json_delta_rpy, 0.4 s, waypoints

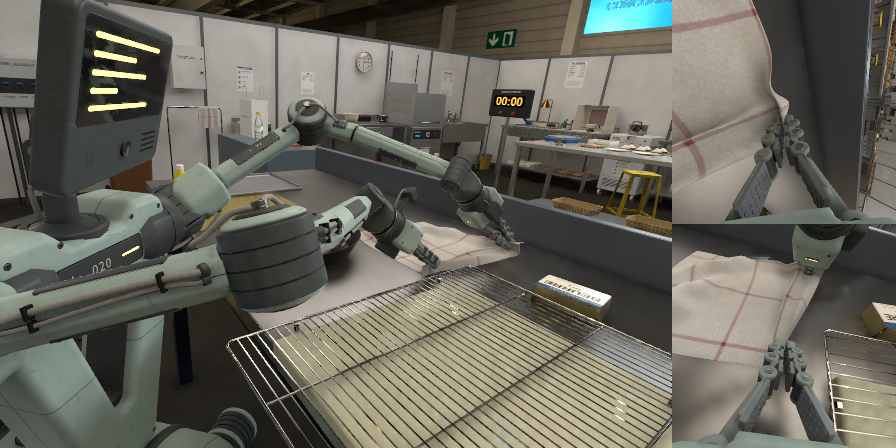R 572 379 943, 56 57 -60, 71 -70 -1, 3. L 748 515 958, 61 42 -68, 51 45 73, 2. Camera 510 -400 1268, -18 93 -32, 98 20 5

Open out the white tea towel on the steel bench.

{"right": {"position": {"x": 2.4, "y": -2.7, "z": -9.0}, "rotation": {"roll": -0.8, "pitch": 0.9, "yaw": -0.5}, "grip": 0.04}, "left": {"position": {"x": 4.9, "y": -4.5, "z": -9.0}, "rotation": {"roll": 0.5, "pitch": 0.5, "yaw": -0.6}, "grip": 0.00}}
